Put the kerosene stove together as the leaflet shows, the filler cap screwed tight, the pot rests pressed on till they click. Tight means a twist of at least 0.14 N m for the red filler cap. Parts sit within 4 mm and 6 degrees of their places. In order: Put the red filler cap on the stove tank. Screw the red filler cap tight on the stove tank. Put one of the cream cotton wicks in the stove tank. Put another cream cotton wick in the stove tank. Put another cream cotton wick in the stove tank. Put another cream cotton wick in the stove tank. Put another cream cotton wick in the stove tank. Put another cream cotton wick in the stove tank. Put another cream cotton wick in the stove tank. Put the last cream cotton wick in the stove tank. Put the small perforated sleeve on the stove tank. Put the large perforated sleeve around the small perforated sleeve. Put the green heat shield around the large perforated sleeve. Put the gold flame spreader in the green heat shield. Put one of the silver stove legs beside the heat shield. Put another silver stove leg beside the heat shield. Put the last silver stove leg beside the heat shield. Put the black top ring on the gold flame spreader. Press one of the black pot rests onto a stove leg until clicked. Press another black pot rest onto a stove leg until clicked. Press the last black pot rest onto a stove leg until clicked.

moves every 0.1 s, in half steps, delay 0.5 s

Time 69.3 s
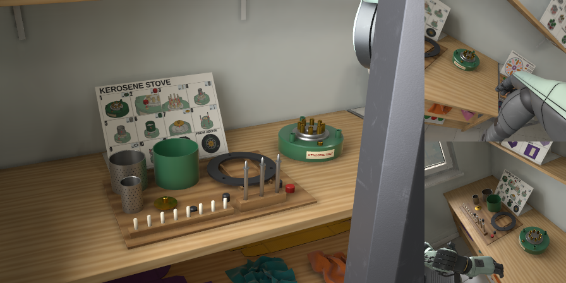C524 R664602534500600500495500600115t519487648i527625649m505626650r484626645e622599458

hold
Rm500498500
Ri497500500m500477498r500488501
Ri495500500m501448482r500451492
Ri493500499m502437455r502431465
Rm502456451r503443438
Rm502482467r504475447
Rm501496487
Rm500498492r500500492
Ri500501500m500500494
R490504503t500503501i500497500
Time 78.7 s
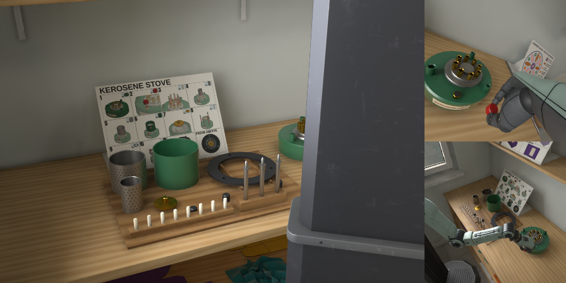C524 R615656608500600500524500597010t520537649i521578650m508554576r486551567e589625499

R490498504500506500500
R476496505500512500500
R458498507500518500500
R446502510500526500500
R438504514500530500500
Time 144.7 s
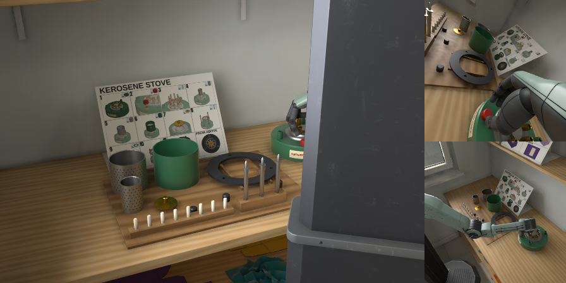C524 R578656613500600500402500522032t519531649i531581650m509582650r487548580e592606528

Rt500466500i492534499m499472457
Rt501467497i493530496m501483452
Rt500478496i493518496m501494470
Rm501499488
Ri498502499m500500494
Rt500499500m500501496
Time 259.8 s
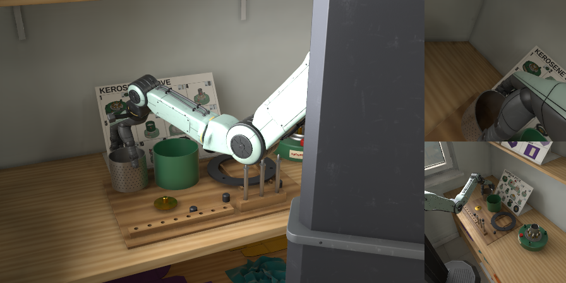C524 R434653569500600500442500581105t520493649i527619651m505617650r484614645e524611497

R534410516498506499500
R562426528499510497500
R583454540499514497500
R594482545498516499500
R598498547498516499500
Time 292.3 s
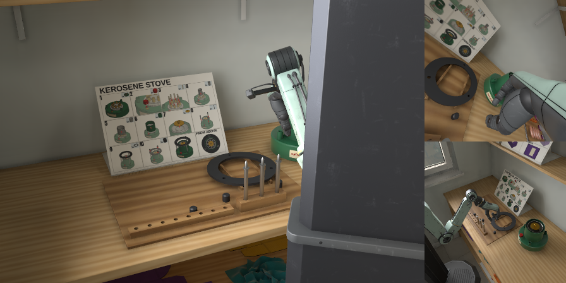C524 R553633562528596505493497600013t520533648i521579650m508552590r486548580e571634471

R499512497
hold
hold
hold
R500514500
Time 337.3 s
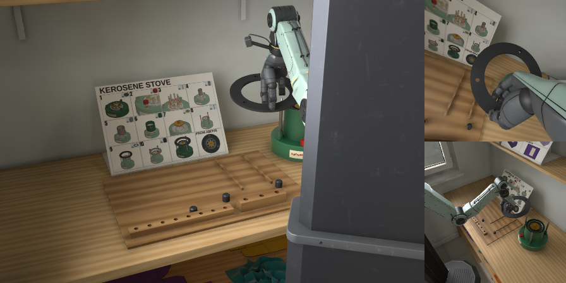C524 R547622588501592462497538592014t519547647i531581649m508580649r486551568e567597507

R551498549495518502500
R541502538492514503500
R528506531490510503500
R517512518490506503500
R506514507492502503500
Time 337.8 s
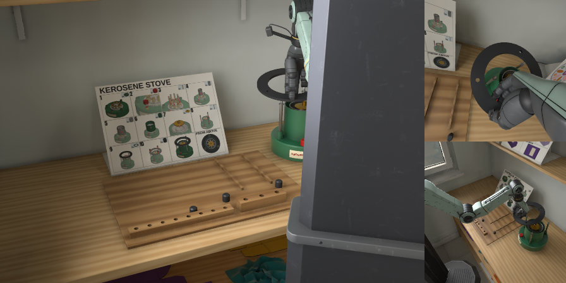C524 R565621605491590456516545588014t519547647i531581649m508580649r486551568e574587522

R501508503497500501500
Rt504515494m499489495
hold
hold
R501510498501500503500
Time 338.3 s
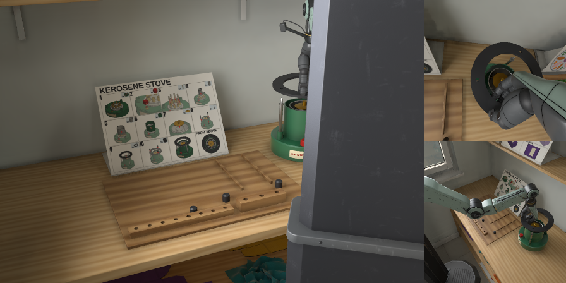C524 R575623614482583447525556579013t519548647i531581649m508579649r486551568e579575535

R501522498498502504500
R502522501
R501518503
R500518500
R499518497
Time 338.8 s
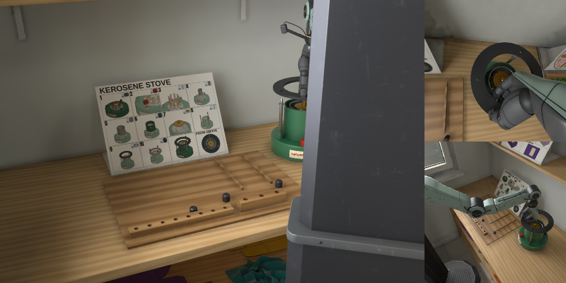C524 R575624615482582445524558578013t520548646i531581649m508579649r486551568e580573536

R500516500
R502514501
R502508501
hold
hold
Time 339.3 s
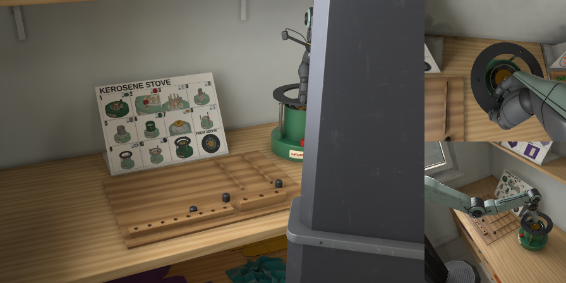C524 R575630614480580444524560576013t520548646i531581649m508579649r486551568e580573537

R498500499500500500500t502511497i499491498m499492497
Rt501504499i500497499m500497499
Rt500499500i500501500m500501500
hold
R501500498t500499500i500501500m500501500
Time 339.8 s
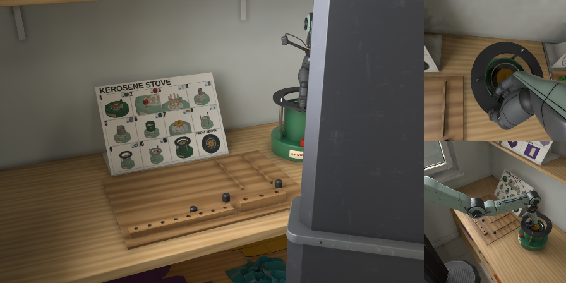C524 R575634615480580444524560577013t520547646i531581649m508579649r486551568e580573536

hold
R500500500t500499500m500501499
R502498505503500499500t501494500i500504500m500504499r500500501
R502494512505500498500t500484501i500507500m500507499r500498505
R503490514510500497500t500480502m500507500r500499506
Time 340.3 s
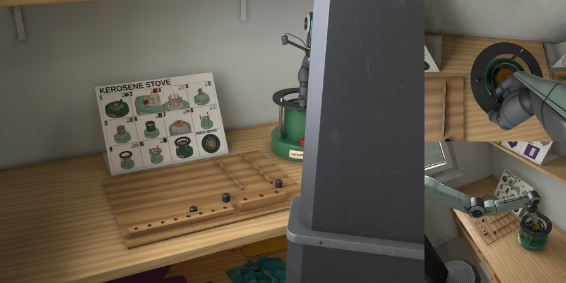C524 R575633615479580443524560576016t519546647i531583650m508581650r486551568e580573537

R503490514513500495500t500488502i500502500m500503501r500499506
R501488507516500493500t500496501i500499500m500499501r500499506
R499482502519500495500i500497500m500497500r500499505
R498482495522502494500m500496500r500499504
R497484492523502492500i500497500
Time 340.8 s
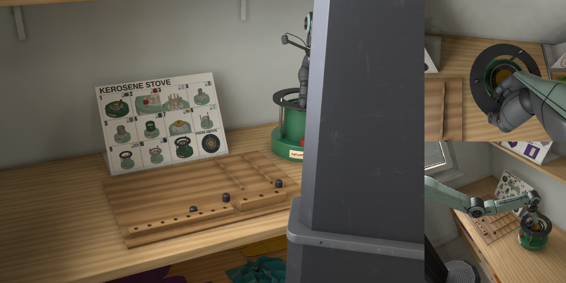C524 R575633616480581445524558577028t520539647i531587650m508586649r486551569e580573537

R497488492525500493500
R497490492525500491500i500498500
R497490490525500491500
R497490492525500491500
R498492495518500494500
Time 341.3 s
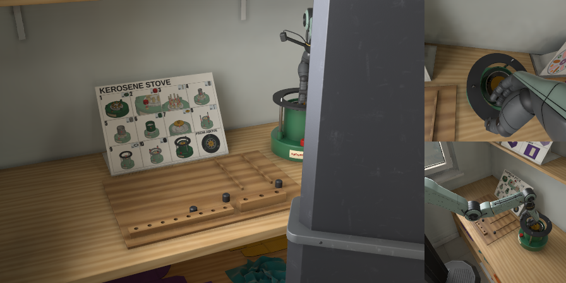C524 R576629618484590460527543586040t520527649i531587650m508586649r486549579e579581529

R499494497
hold
hold
hold
hold
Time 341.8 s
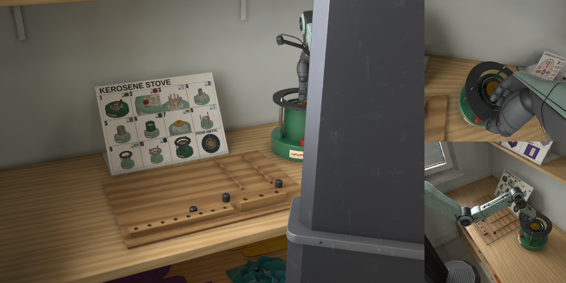C524 R575626617492598483530518593038t520527649i531585650m508585650r486548580e576592516

hold
R500500500
Rt500499500i500502501m500499500
Rt500491502i498512503m499491496
Rt500477502i496525502m498477475
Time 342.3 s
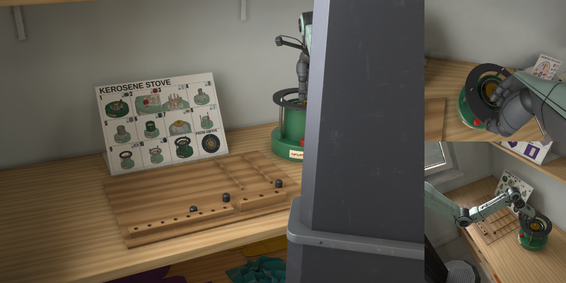C524 R575626617493599486530516594038t520527649i531585650m508585650r486548580e576593514

Rt500468500i492531499m499470453
Rt500471497i493524497m501481452
Rt500482496i493514496m501495473
Rm501498490
Rt500497499m501499495
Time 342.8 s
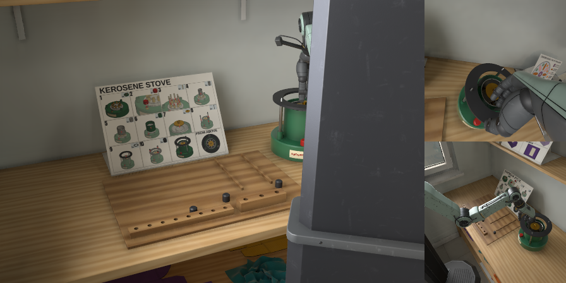C524 R575626617493599486530516594045t519521650i530594652m507578646r486548580e576593514

hold
hold
hold
hold
hold
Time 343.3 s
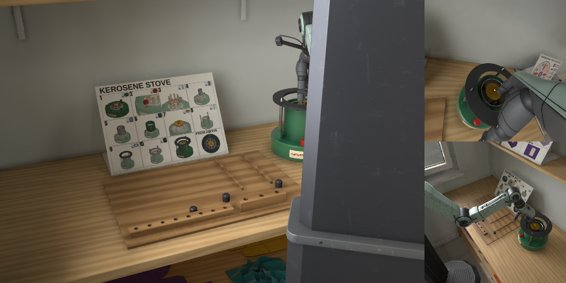C524 R575625617493599486530516594081t519487647i520622649m508552593r486548580e576593514

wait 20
R494484489500498500500t500505501i500499500
R487470473502496501500t500509502i500495501
R476470449504492500500t500511501i500493500
R464476425505488498500t500511500i500494499
R456488408506484496500t500511500i500494499
R454504401508484497500t500510500i500494500
R453526403507484499500t500510500i500492500
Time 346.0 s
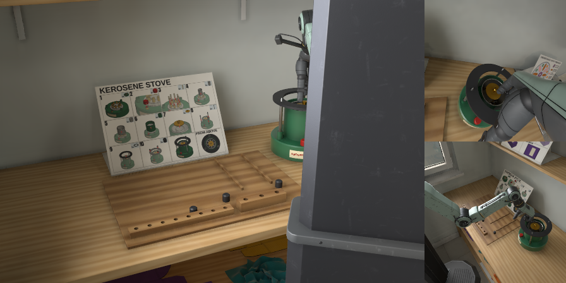C524 R574623615493599486529515594076t519490648i520619650m508552590r486548580e576593514

R458546413505484498500t500511500i500490500
R467570428503486499500t500510500i500490500
R472590441503490499500t500510500i500490500
R475598451503492499500t500509500i500490500
R478600454503492499500t500509500i500490500
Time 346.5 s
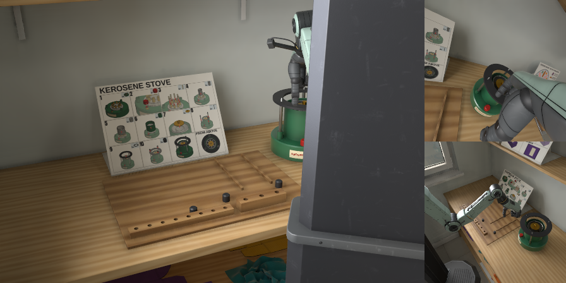C524 R564620593497600493518507598053t519507649i520607650m508552590r486548580e573603496

R480598455504492502500t500509500
R480596455504492502500t500503500i500494500
R482586460504494500500t500503500i500495500
R486576471504496500500t500502499i500494499m500500499
R492556484t501511497i502488497m500500497r500500497
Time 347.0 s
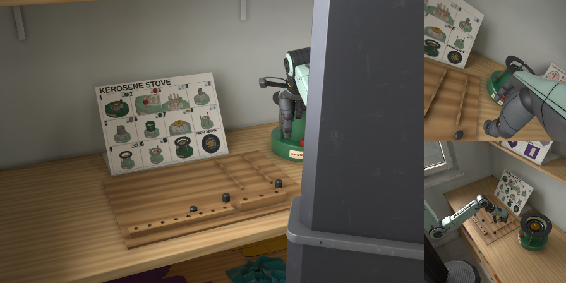C524 R556642576500600497507503600029t519523649i520591650m508552590r486548580e575609469

R497538492t500499500i500499500m500501500r501500500
R500518500t500498501r500500501
Ri499505501
hold
hold
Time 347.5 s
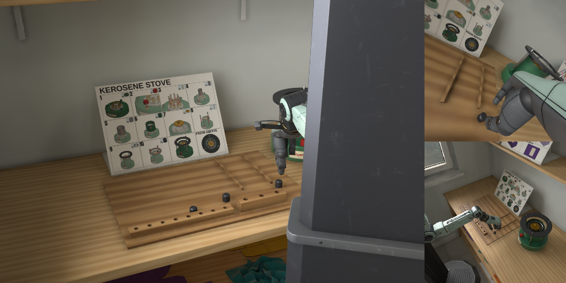C524 R551665566500600500502500600016t520531648i520581650m508552589r486548579e578610453

hold
R499518497
R499534497
R501536498
R500526500
R500514500
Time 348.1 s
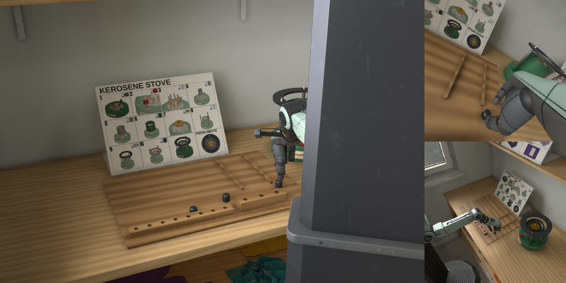C524 R551669566500600500502500600017t519530649i520581650m508553590r486548580e579610453

hold
hold
Rt500502500i500499500
Rt500506500i500496500
hold
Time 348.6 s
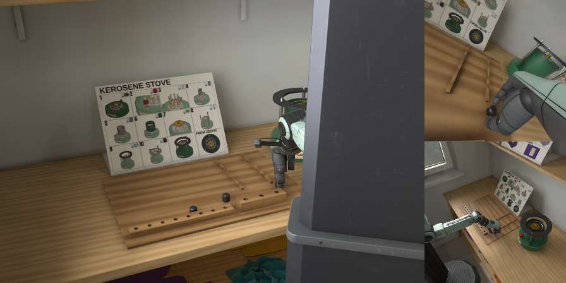C524 R551676565500600500502500600017t520530649i520581650m508553590r486548580e579610453

Rt500505500i500496500
Rt500504500i501496500
Rt500504500i501496500
Rt500501500i500499500
Rt500506498i500494498m500499499r500500499
Rt501513496i502487496m500499496r500500496
Rt502518494i503483494
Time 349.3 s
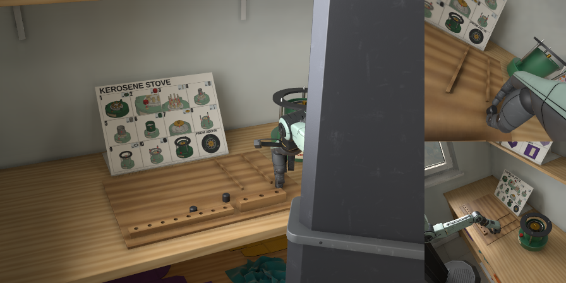C524 R551676565500600500502500600010t520536649i521577650m508553590r486548580e579610453

R500496500m500500496r500500496
R501480503m500500496r500500497
R504462510m500500496r500500497
R510444528m500500496r500501497
R516428545500502500500
